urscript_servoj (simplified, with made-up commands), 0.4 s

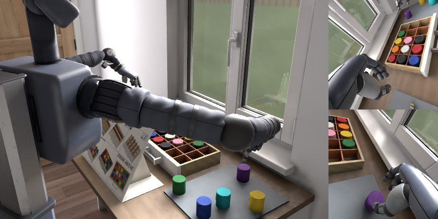R joints 54 74 -71 74 121 -44 -35, 536 -469 121, -6 25 -97, 95 32 2, 36, tips 15 11 124, 15 82 125, 6 43 74, -10 40 66, -21 39 60. L joints 77 35 -70 64 106 -67 -50, 653 158 243, 3 -9 -100, -31 95 -9, 16, tips 15 -31 125, 24 -62 125, 7 -63 125, -10 -40 66, -21 -39 60. Torso joints 718. Camera -529 -745 753, 79 48 -38, 51 -86 -2
right: servoj([0.9405, 1.2969, -1.2410, 1.2892, 2.1113, -0.7661, -0.6089])
right: rq_move(158)
right: set_thumb([0.015, 0.011, 0.124])
right: set_index([0.015, 0.082, 0.125])
right: set_middle([0.006, 0.043, 0.074])
right: set_ring([-0.010, 0.040, 0.066])
right: set_little([-0.021, 0.039, 0.060])
left: servoj([1.3392, 0.6107, -1.2234, 1.1184, 1.8550, -1.1717, -0.8787])
left: rq_move(213)
left: set_thumb([0.015, -0.031, 0.125])
left: set_index([0.024, -0.062, 0.125])
left: set_middle([0.007, -0.063, 0.125])
left: set_ring([-0.010, -0.040, 0.066])
left: set_little([-0.021, -0.039, 0.060])
set_torso([0.718])

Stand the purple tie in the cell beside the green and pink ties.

right: servoj([0.9479, 1.2830, -1.3133, 1.2450, 2.1812, -0.7278, -0.6826])
right: set_middle([0.006, 0.043, 0.075])
right: set_ring([-0.010, 0.040, 0.065])
left: servoj([1.3423, 0.6137, -1.2233, 1.1248, 1.8544, -1.1730, -0.8735])
left: set_thumb([0.015, -0.032, 0.125])
left: set_middle([0.007, -0.064, 0.125])
set_torso([0.717])
